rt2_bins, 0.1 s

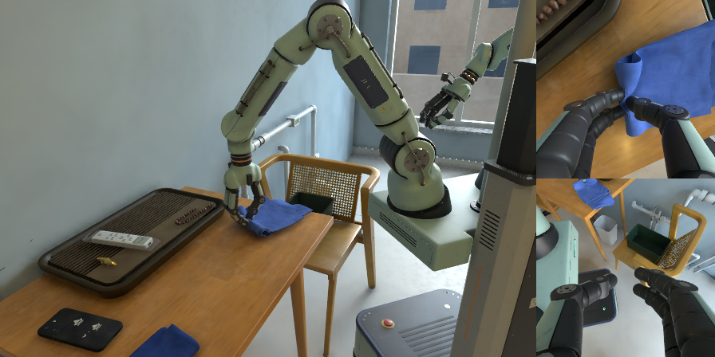R 361 -94 974, 12 61 -78, 97 -23 -3, 26, tips 0 -25 176, 15 23 178, -15 24 178. L 231 642 799, 0 -1 -100, 26 -97 1, 0, tips 0 11 175, 15 -10 177, -15 -10 177. Camera -782 872 1384, 87 -26 -41, -30 -95 -4

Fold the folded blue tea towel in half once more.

0 128 128 128 128 128 128 211 128 128 128 128 128 128 128 128 128 126 135 126 128 128 128 255 128 128 128 128 128 128 128 128 128
